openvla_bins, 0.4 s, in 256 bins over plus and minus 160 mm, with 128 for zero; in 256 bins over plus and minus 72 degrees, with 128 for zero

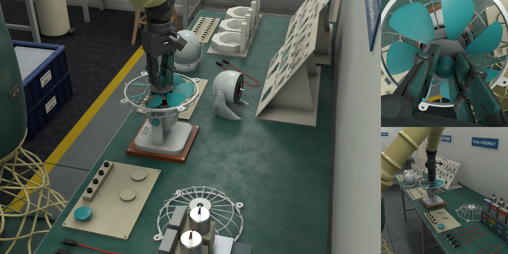R -82 -135 1298, 0 82 57, -81 34 -48, 25. Base. Camera 844, -1 -82 -57

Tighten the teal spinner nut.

128 128 128 128 114 118 0 128 128 128
